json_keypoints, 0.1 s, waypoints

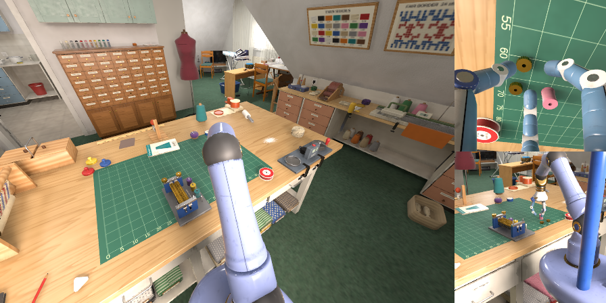R 553 -210 72, 0 0 -100, 97 -25 0, 38, tips 0 -27 147, 24 14 147, -23 14 146. Camera 14 106 689, 68 -42 -60, -52 -85 0
{"arm": {"points": [552.9, -209.7, 192.5, 525.2, -202.6, 72.4, 581.6, -217.4, 72.6], "thumb": [0.0, -26.8, 146.8], "index": [23.8, 13.6, 146.8], "middle": [-23.5, 13.8, 146.3]}}

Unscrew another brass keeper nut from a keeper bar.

{"arm": {"points": [563.8, -194.2, 203.1, 537.9, -180.1, 83.2, 589.2, -207.9, 83.0], "thumb": [0.0, -27.5, 146.8], "index": [23.7, 14.3, 147.0], "middle": [-23.8, 14.2, 146.3]}}
